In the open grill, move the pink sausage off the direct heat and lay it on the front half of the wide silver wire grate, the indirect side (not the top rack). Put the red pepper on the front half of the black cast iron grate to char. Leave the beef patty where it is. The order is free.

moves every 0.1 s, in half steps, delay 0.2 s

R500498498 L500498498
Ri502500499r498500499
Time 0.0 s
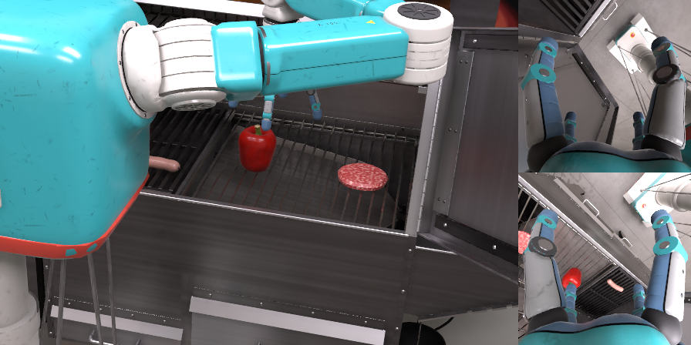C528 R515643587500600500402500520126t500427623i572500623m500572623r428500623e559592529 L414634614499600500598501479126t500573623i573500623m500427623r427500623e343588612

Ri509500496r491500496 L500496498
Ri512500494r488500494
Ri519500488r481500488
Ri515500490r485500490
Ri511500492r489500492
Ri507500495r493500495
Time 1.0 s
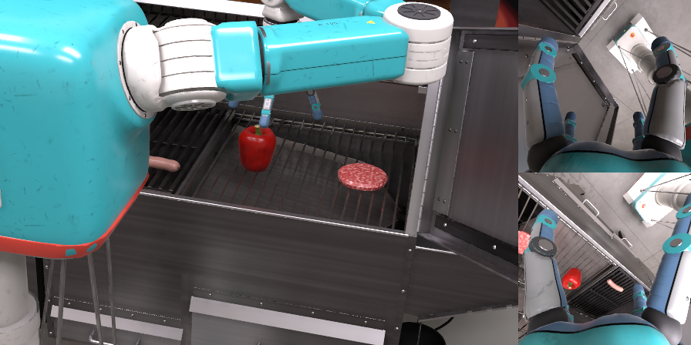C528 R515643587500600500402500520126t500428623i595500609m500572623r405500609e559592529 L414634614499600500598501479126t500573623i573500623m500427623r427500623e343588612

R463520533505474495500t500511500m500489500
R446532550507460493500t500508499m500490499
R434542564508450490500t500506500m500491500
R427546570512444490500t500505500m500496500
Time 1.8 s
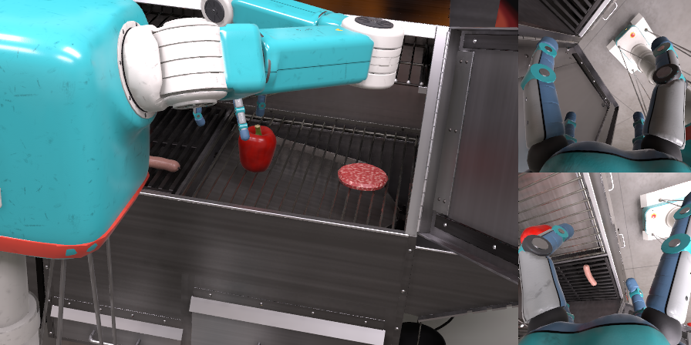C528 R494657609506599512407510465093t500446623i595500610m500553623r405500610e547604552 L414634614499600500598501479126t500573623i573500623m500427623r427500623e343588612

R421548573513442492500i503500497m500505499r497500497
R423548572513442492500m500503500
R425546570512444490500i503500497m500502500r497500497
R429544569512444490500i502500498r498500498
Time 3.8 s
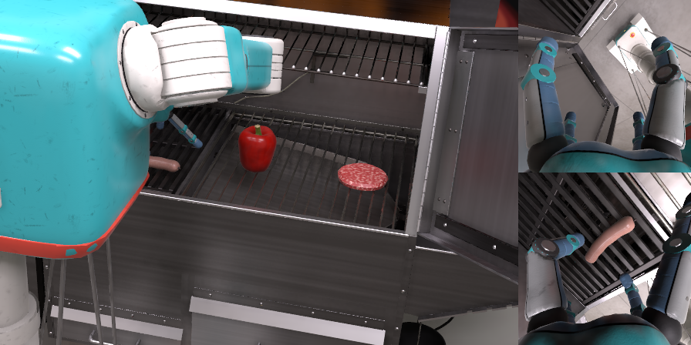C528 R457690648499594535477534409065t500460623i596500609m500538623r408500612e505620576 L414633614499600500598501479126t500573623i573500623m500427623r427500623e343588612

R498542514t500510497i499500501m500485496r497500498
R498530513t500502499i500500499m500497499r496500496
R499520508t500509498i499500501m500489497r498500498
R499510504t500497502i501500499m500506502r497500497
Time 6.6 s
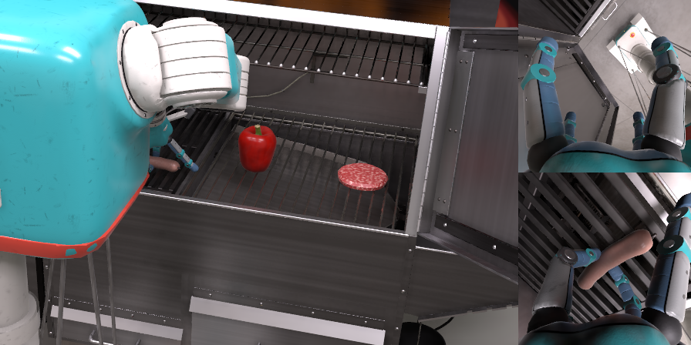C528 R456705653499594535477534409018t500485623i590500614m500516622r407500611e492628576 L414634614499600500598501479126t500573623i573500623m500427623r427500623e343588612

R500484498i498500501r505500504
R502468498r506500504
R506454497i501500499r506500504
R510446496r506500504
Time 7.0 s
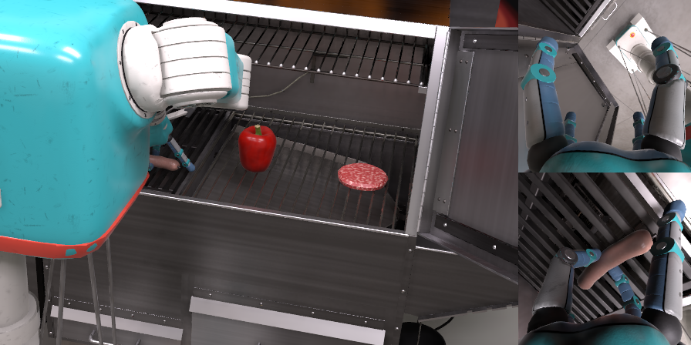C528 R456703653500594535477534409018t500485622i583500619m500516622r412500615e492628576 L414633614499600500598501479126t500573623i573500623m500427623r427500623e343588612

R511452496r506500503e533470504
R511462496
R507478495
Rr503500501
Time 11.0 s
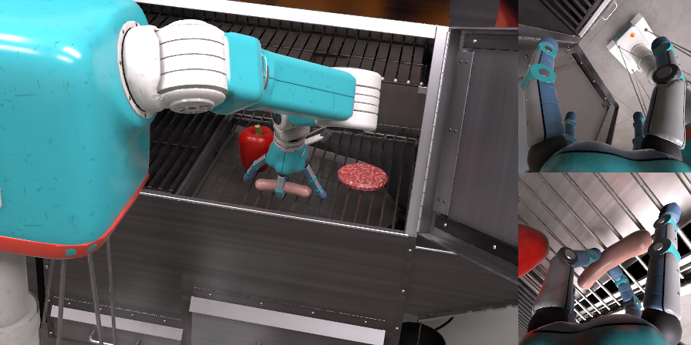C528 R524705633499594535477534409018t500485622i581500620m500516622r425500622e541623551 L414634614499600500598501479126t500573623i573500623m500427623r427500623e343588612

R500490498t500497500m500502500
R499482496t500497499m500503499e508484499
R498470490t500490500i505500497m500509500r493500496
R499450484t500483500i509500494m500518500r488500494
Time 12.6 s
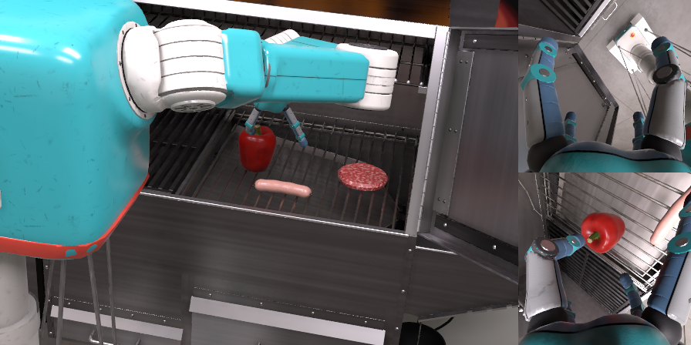C528 R513673645492583555439540431066t500460623i596500609m500539623r408500612e546613550 L414634614499600500598501479126t500573623i573500623m500427623r427500623e343588612

hold
Rr497500497
Rt500498501i499500501m500502501r498500498
Rt500489503i493500506m500511503r504500503
Rt500479503i485500511m500523502r511500507
Rt500475501i480500513m500528500r516500509
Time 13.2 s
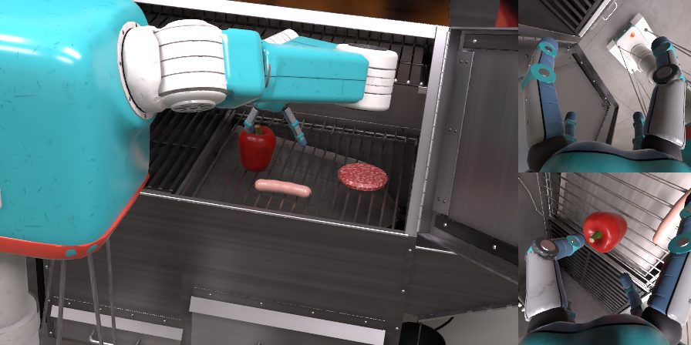C528 R513673646492583555438540432067t500460623i596500609m500540623r408500612e546613551 L414634614499600500598501479126t500573623i573500623m500427623r427500623e343588612

Rt500478498i482500510m500523498r514500507
Rt500486497m500513497r507500502
Rt500494498r501500499
Rt500498499m500502499r499500498
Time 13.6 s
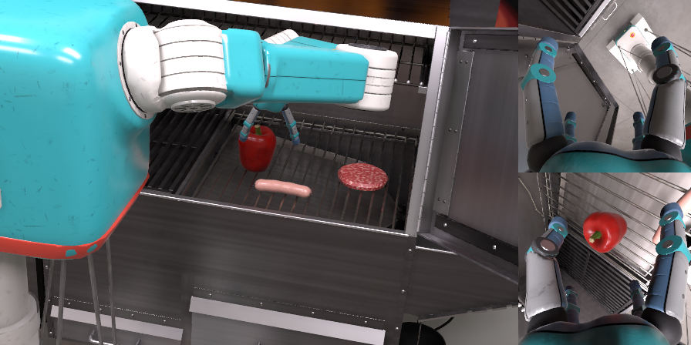C528 R513673645492583555438540432120t500434625i578500621m500567625r426500624e546613551 L414634614499600500598501479126t500573623i573500623m500427623r427500623e343588612

Rt500500499m500500499r499500498
R498502502t500502500i497500501m500498501r501500500
R497514509t500507502i489500503m500490503r510500503
R495532519t500504500i496500500m500496500r504500500
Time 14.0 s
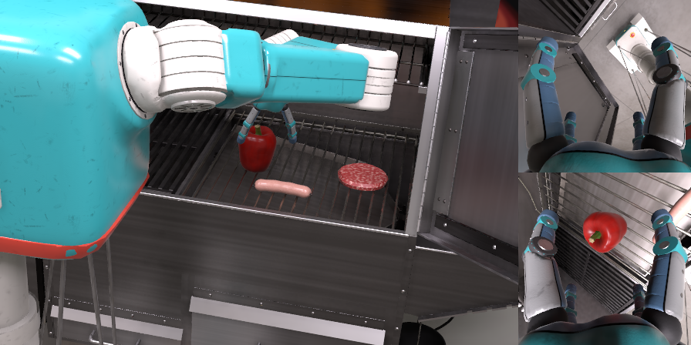C528 R513673645492583555438540432126t500428623i573500623m500572623r428500623e546613551 L414634614499600500598501479126t500573623i573500623m500427623r427500623e343588612

R495546529t500505501i494500502m500493502r507500502
R494556536t500511502i485500503m500484503r516500503
R495560540t500501500i498500500m500498500r502500500
R494556536t500506501i489500501m500489501r511500501
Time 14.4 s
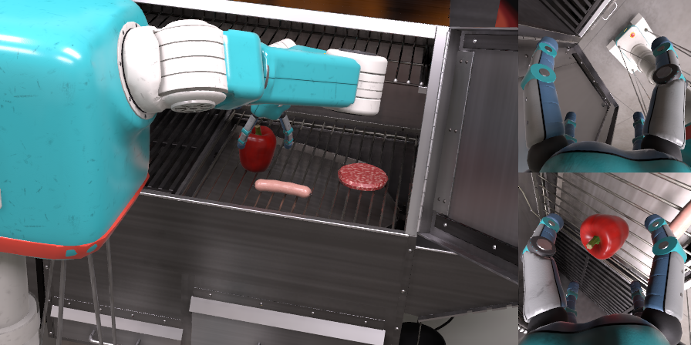C528 R512681651492583555439539432117t500434624i565500625m500564625r435500625e539619556 L414634614499600500598501479126t500573623i573500623m500427623r427500623e343588612

R495546529t500493497i510500496m500510496r490500496
R496534521t500494498i509500497m500510497
R497522515t500494498r489500497
R499510508
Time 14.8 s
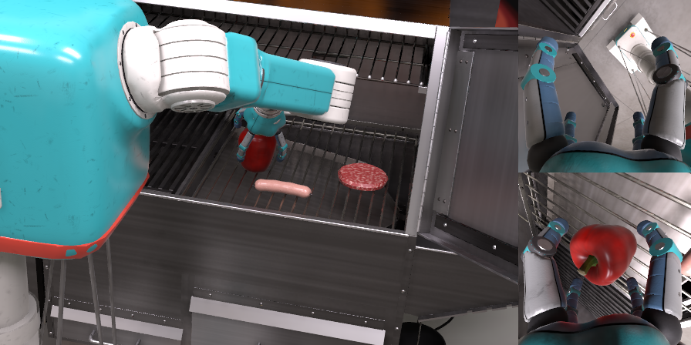C528 R511692658492583555438539432105t500438625i558500626m500557626r443500626e531624561 L414633614499600500598501479126t500573623i573500623m500427623r427500623e343588612

R498502502
hold
hold
Rt500501500m500499500r501500500
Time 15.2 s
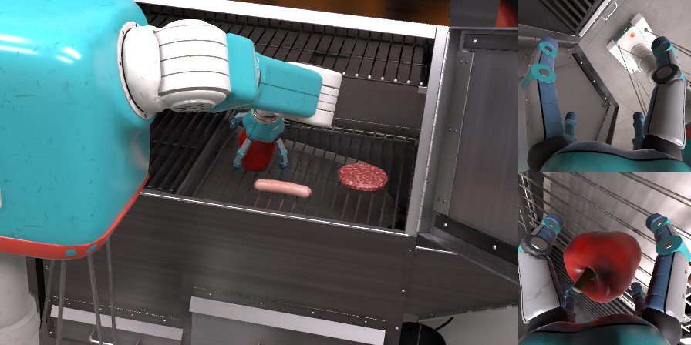C528 R511696660492583555439540432121t500433623i567500623m500567623r433500623e527626563 L414633614499600500598501479126t500573623i573500623m500427623r427500623e343588612

R500498500t500511500i491500500m500491500r510500500
R500500502t500513500i489500500m500488500r512500500
R498500502i489500500m500489500r512500500
Rt500506500i489500500m500489500r512500500
Rt500504500i489500500m500489500r512500500
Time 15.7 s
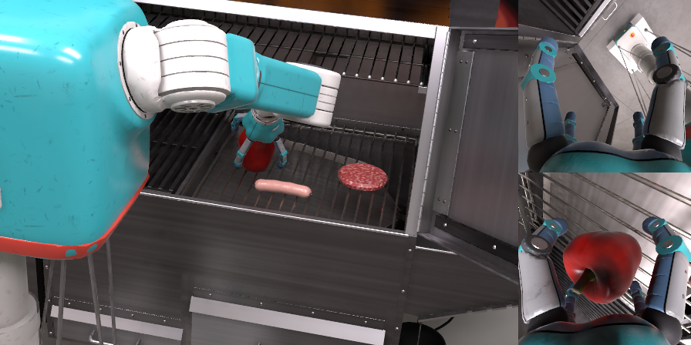C528 R511696661492583555438540432102t500443623i559500624m500558623r442500623e526627564 L414633614499600500598501479126t500573623i573500623m500427623r427500623e343588612

Rt500504500i489500500m500489500r512500500
Rt500505500i489500500m500489500r512500500
Rt500507500i489500500m500488500r512500500
Rt500496500i492500500m500501500r499500500
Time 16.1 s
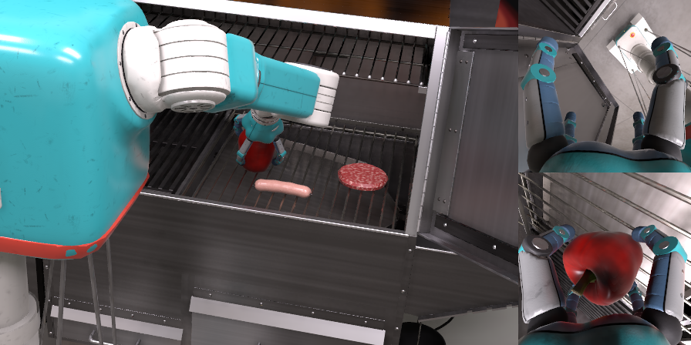C528 R511696661492583555438540432086t500448623i548500623m500548623r453500623e526627564 L414633614499600500598501479126t500573623i573500623m500427623r427500623e343588612

Rt500504501i491500499m500491499r510500499
Rt500512500i482500496m500480496r520500496
Rt500519498i473500493m500472493r529500493
R500496498
R500494498i474500493r526500493
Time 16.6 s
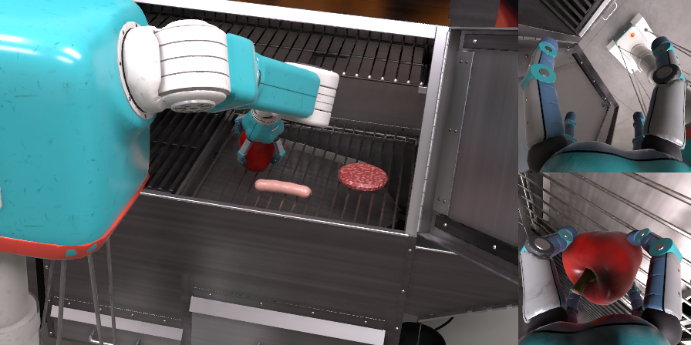C528 R511696661492583555438540432081t500450624i543500624m500545623r457500623e526627564 L414633614499600500598501479126t500573623i573500623m500427623r427500623e343588612

R499484496
R499470492
R497458482m500474494
R495454470
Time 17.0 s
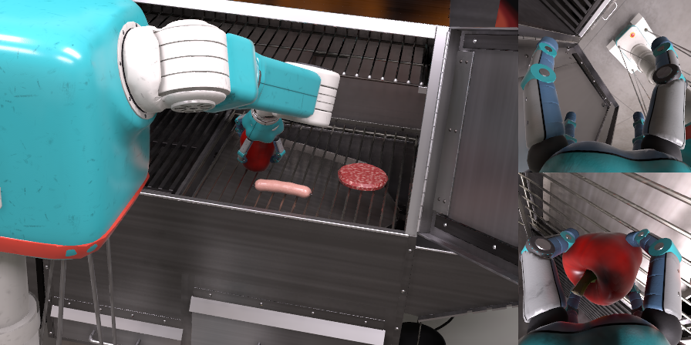C528 R511695661492583555438540432077t500452623i541500623m500543623r459500623e527626563 L414633614499600500598501479126t500573623i573500623m500427623r427500623e343588612

R494460467
R494472468
R495484481
Re504490499
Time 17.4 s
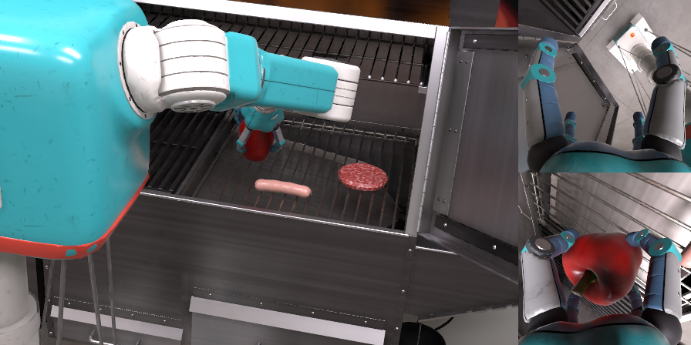C528 R510687656492583556439540432077t500452623i541500623m500543623r459500623e534622559 L414633614499600500598501479126t500573623i573500623m500427623r427500623e343588612

hold
hold
R482494499500498500500
R460492501500494500500
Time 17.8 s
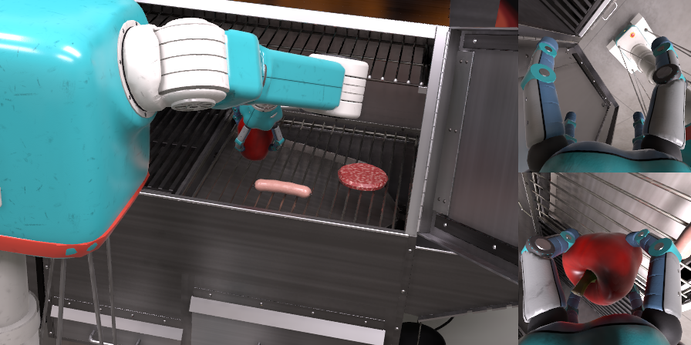C528 R509686654492583555438540432077t500452623i541500623m500543623r459500623e536620558 L414633614499600500598501479126t500573623i573500623m500427623r427500623e343588612

R434492504500490500500
R418492504500488500500
R406492506500486500500i475501493m501474494r525501493
R400490508500486500500i475501493m501474494r525501493
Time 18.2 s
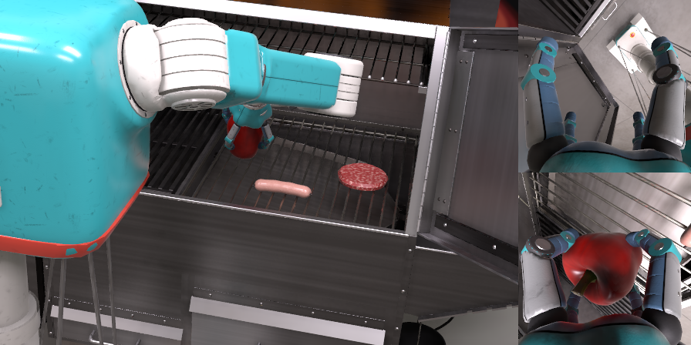C528 R501685654490583555441540429077t500452623i541500623m500543623r459500623e534621560 L414633614499600500598501479126t500573623i573500623m500427623r427500623e343588612

R395490506500484500500i475501493m501474494r525501493
R395490506500484500500i475502493m501474494r525502493
R398490508500484500500i475502493m501474494r525502493
R398490508500484500500i475502493m501474494r525502493
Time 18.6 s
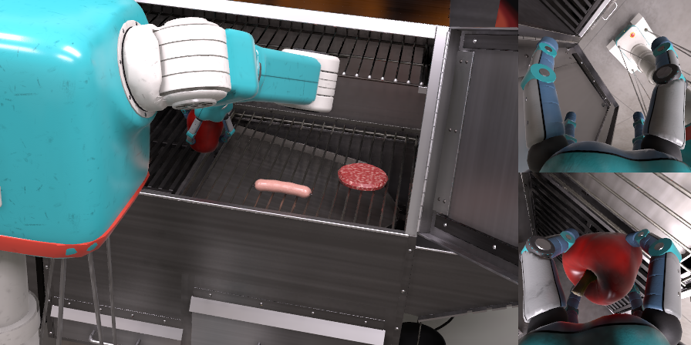C528 R477684656483583553450539422077t500452623i541500623m500543623r459500623e522622568 L414633614499600500598501479126t500573623i573500623m500427623r427500623e343588612

R397496506502486500500i475502493m501474494r525502493
R401502505502486500500i475502493m501474494r525502493
R416518505500488500500i475502493m502474494r525502493
R434532504500490500500i475502493m502474494r525502493
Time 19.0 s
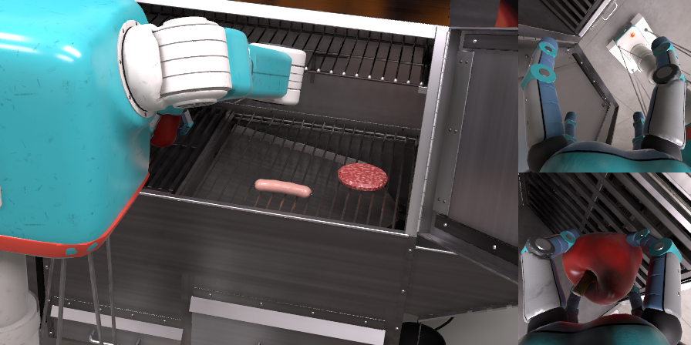C528 R458683658478583551458540418077t500452623i541500623m500543623r459500623e511623573 L414633614499600500598501479126t500573623i573500623m500427623r427500623e343588612

R460542501500494500500i475502493m502474494r525502493
R480542500i475502493m502474494r525502493
R493532497i475502493m502474494r525502493
R497520496i475502493m502474494r525502493
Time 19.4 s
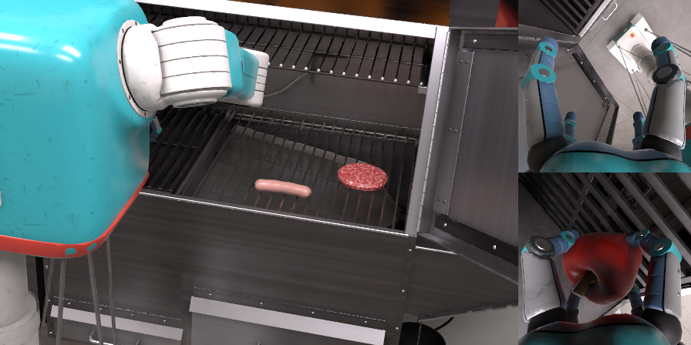C528 R443691659474583549465539415077t500452623i541500623m500543623r459500623e496627576 L414633614499600500598501479126t500573623i573500623m500427623r427500623e343588612

R500508498i475502493m502474494r525502493
R500502498500498500500i475503493m502474494r525503493
Ri475503493m502474494r525503493
Ri475503493m502474494r525503493
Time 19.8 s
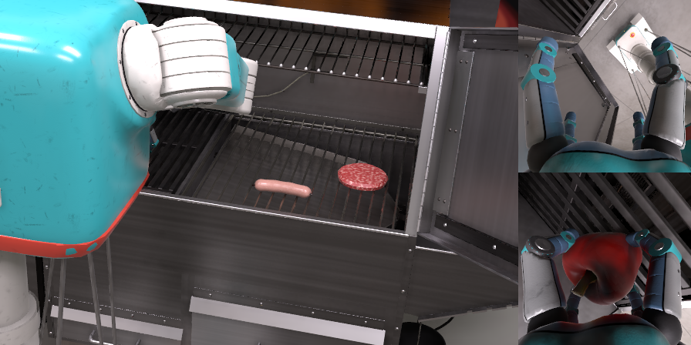C528 R442696659474583549465539415077t500452623i541500623m500543623r459500623e494629575 L414633614499600500598501479126t500573623i573500623m500427623r427500623e343588612

Rt500511499i481502496m502480496r519502496
R502496498t500504500i493501499m501493499r507501499
R501494496t500499500i501500500m500501500r499500500
Rt500498500i502500500m500502500r498500500
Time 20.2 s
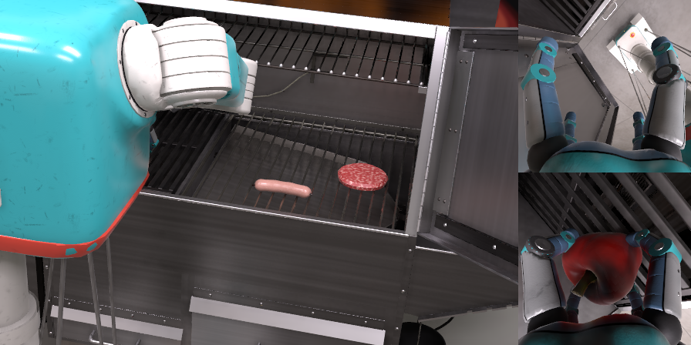C528 R442696659474583549465539415078t500452623i542500623m500543623r458500623e494629575 L414633614499600500598501479126t500573623i573500623m500427623r427500623e343588612

R500494498t500497500i503500500m500503500r497500500
R502492498t500496500i503500500m500503500r497500500
R501490496t500488500i516500500m500514500r484500500
R504484489t500482500i522500500m500520500r478500500
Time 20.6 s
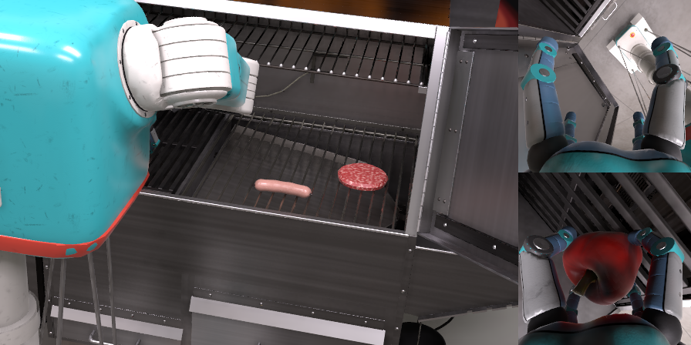C528 R442695659474583549466539415084t500449623i545500623m500546623r455500623e495629575 L414633614499600500598501479126t500573623i573500623m500427623r427500623e343588612

R507472483t500488501i520500500m500518500r480500500
R514456473t500493499i511500499r489500499
R516442465
R521430456
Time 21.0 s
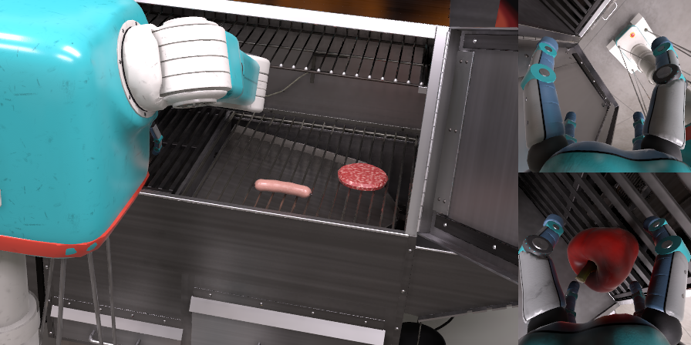C528 R443691656474583549465539415119t500433624i566500624m500565623r434500624e499628575 L414633614499600500598501479126t500573623i573500623m500427623r427500623e343588612

R521424446t500501500
R519426438t500501500
R514430430500500500500e562464483
R510438431
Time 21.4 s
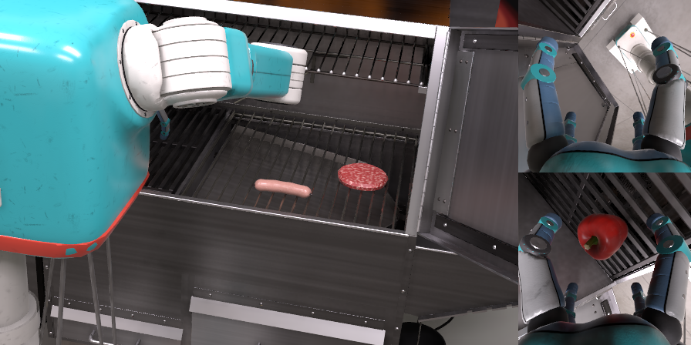C528 R448677646474583549465540415122t500432623i568500623m500567623r432500623e514622573 L414633614499600500598501479126t500573623i573500623m500427623r427500623e343588612

R507450436
R504460444
R502466453
R500474467
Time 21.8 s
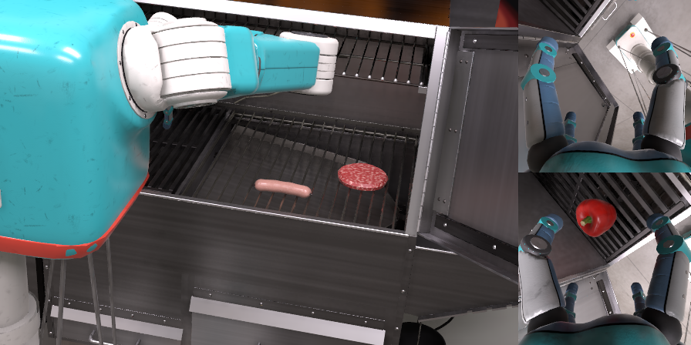C528 R450665632474583550465540415121t500433623i568500623m500567623r432500623e525616569 L414633614499600500598501479126t500573623i573500623m500427623r427500623e343588612

R500482478
R500488488
hold
hold
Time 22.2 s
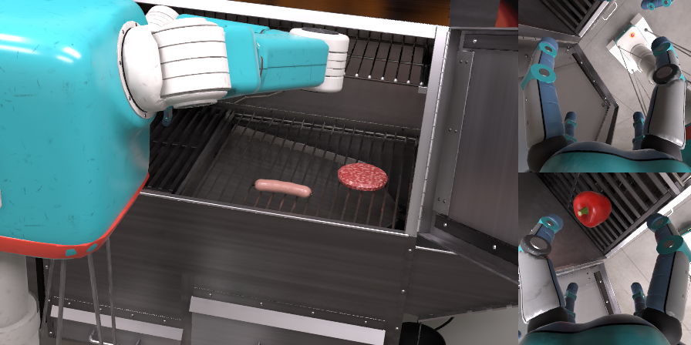C528 R450661626474583549465540415121t500433623i568500623m500567623r432500623e529613567 L414634614499600500598501479126t500573623i573500623m500427623r427500623e343588612

R500498498
hold
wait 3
R499498496
hold
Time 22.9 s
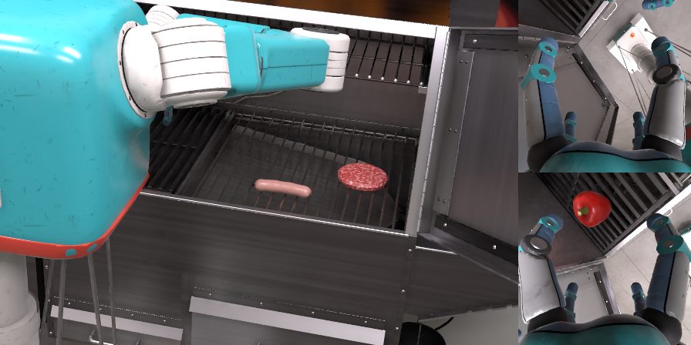C528 R451661626474583549465540415121t500433623i568500623m500567623r432500623e529613567 L414634614499600500598501479126t500573623i573500623m500427623r427500623e343588612

R500496498
hold
hold
hold
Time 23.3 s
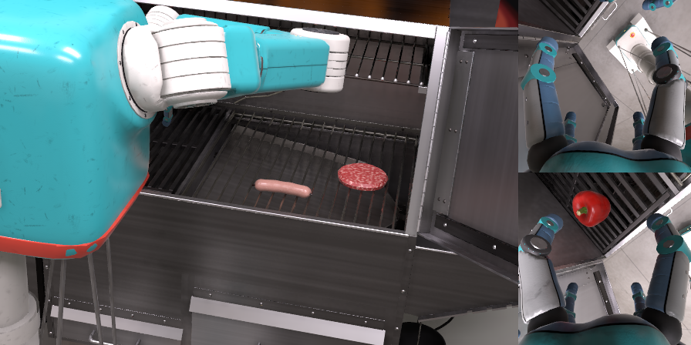C528 R451661626474583549465539415121t500433623i568500623m500567623r432500623e529613567 L414634614499600500598501479126t500573623i573500623m500427623r427500623e343588612

hold
hold
hold
hold
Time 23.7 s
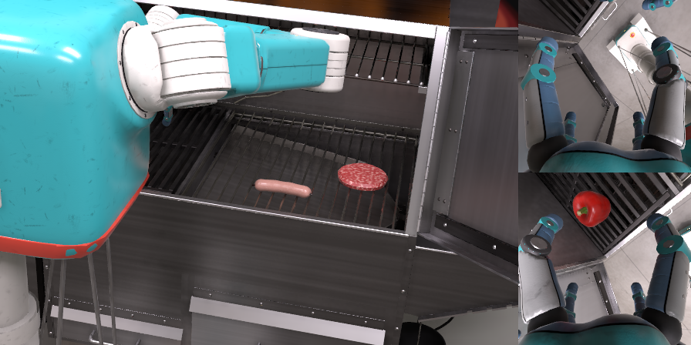C528 R451661626474583549465540415121t500433623i568500623m500567623r432500623e529613567 L414634614499600500598501479126t500573623i573500623m500427623r427500623e343588612

hold
hold
hold
hold
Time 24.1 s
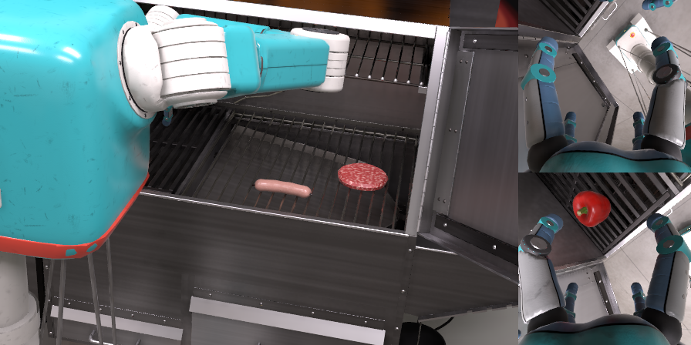C528 R451661626474583549465540415121t500433623i568500623m500567623r432500623e529613567 L414634614499600500598501479126t500573623i573500623m500427623r427500623e343588612

done
